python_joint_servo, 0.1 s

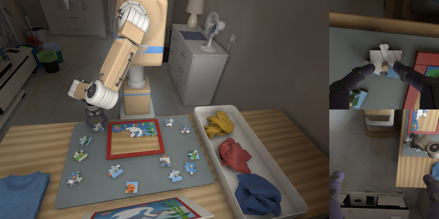R joints 164 -20 -132 72 7 83 147, 279 54 616, 0 0 -100, 0 100 0, 126, tips 0 -74 146, 0 74 147. L joints 31 40 -71 96 -67 -44 138, 242 271 39, -1 0 -100, -99 -14 1, 29, tips 0 23 146, 0 -22 146. Torso joints 670. Base. Camera 59 970 805, -21 -71 -68, -98 19 10
right.servo_j([2.867, -0.342, -2.306, 1.253, 0.118, 1.452, 2.574])
right.gripper.move(0.126)
right.move_thumb(0.000, -0.074, 0.146)
right.move_index(0.000, 0.074, 0.147)
left.servo_j([0.544, 0.699, -1.246, 1.680, -1.171, -0.762, 2.403])
left.gripper.move(0.029)
left.move_thumb(0.000, 0.023, 0.146)
left.move_index(0.000, -0.022, 0.146)
torso.move(0.670)
base.move(0.000, 0.000, 0.000)

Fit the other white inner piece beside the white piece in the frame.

left.servo_j([0.540, 0.699, -1.248, 1.677, -1.162, -0.764, 2.395])
left.gripper.move(0.028)
left.move_index(0.000, -0.022, 0.147)
